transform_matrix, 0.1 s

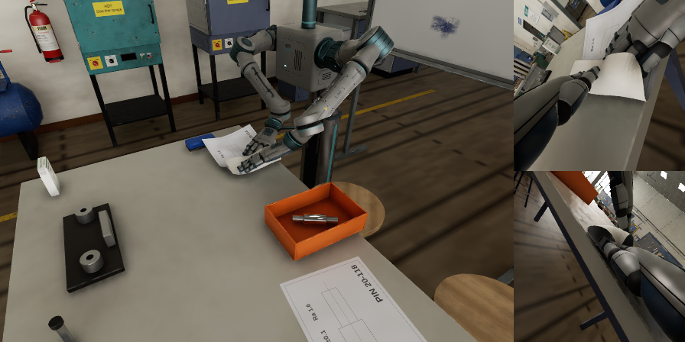R 517 276 834, 34 8 -94, 82 46 34, 26, tips 56 104 74, 27 140 92, 5 149 97, -18 142 92, -39 120 81. L 576 390 876, 11 5 -99, -72 69 -4, 28, tips 56 -104 75, 27 -142 90, 4 -151 96, -17 -142 92, -40 -120 81. Camera 1102 1032 1492, -48 -65 -59, -80 60 -2
right matrix: -0.460 0.821 0.340 0.517 0.883 0.462 0.080 0.276 -0.092 0.337 -0.937 0.834; gripper: 0.026; thumb: 0.056 0.104 0.074; index: 0.027 0.140 0.092; middle: 0.005 0.149 0.097; ring: -0.018 0.142 0.092; little: -0.039 0.120 0.081
left matrix: -0.684 -0.722 0.106 0.576 -0.722 0.690 0.051 0.390 -0.110 -0.042 -0.993 0.876; gripper: 0.028; thumb: 0.056 -0.104 0.075; index: 0.027 -0.142 0.090; middle: 0.004 -0.151 0.096; ring: -0.017 -0.142 0.092; little: -0.040 -0.120 0.081

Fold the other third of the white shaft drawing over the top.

right matrix: -0.461 0.825 0.327 0.518 0.882 0.466 0.068 0.276 -0.096 0.320 -0.943 0.830; gripper: 0.024; thumb: 0.055 0.103 0.076; index: 0.027 0.136 0.096; ring: -0.018 0.142 0.091; little: -0.040 0.120 0.081
left matrix: -0.732 -0.681 0.016 0.580 -0.672 0.725 0.154 0.395 -0.116 0.103 -0.988 0.883; gripper: 0.027; index: 0.027 -0.141 0.092; middle: 0.005 -0.150 0.097; ring: -0.018 -0.143 0.092
